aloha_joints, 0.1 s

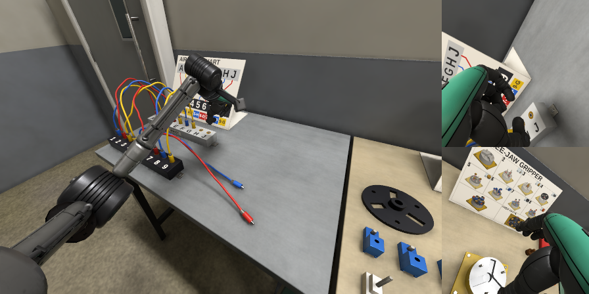R joints 79 128 -27 115 -74 89 -150, 297 -500 347, 1 0 -100, 86 -51 1, 96, tips 15 -12 123, 21 106 124, 4 106 125, -13 107 122, -28 104 102. L joints 71 24 -35 91 25 -92 -1, 665 182 139, 17 37 -91, -92 39 -1, 14, tips 17 -26 106, 18 -68 108, 6 -44 74, -10 -40 66, -22 -39 60. Torso joints 176. Base. Head 15 26. Camera 183 24 412, 76 24 -61, 26 -97 -6
[1.234, 0.423, -0.611, 1.591, 0.435, -1.602, -0.010, 0.15, 0.017, -0.026, 0.106, 0.018, -0.068, 0.108, 0.006, -0.044, 0.074, -0.010, -0.040, 0.066, -0.022, -0.039, 0.060, 1.382, 2.243, -0.475, 2.002, -1.296, 1.549, -2.623, 1.00, 0.015, -0.012, 0.123, 0.021, 0.106, 0.124, 0.004, 0.106, 0.125, -0.013, 0.107, 0.122, -0.028, 0.104, 0.102, 0.176, 0.000, 0.000, 0.000, 0.264, 0.451]

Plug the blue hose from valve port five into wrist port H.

[1.149, 0.416, -0.504, 1.691, 0.585, -1.674, 0.111, 0.15, 0.017, -0.026, 0.106, 0.018, -0.068, 0.108, 0.006, -0.044, 0.074, -0.010, -0.040, 0.066, -0.021, -0.039, 0.060, 1.383, 2.243, -0.478, 2.005, -1.297, 1.548, -2.622, 1.00, 0.015, -0.012, 0.123, 0.021, 0.106, 0.124, 0.004, 0.106, 0.125, -0.013, 0.107, 0.122, -0.028, 0.104, 0.102, 0.176, 0.000, 0.000, 0.000, 0.264, 0.453]
